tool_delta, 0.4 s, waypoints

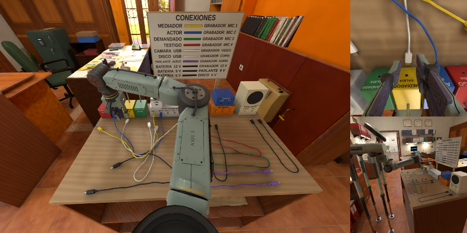R -278 437 513, 1 97 22, -100 0 3, 28. Base. Head 0 41. Camera 506, 0 66 75, 100 0 0

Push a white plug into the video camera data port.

R511500545500500505500
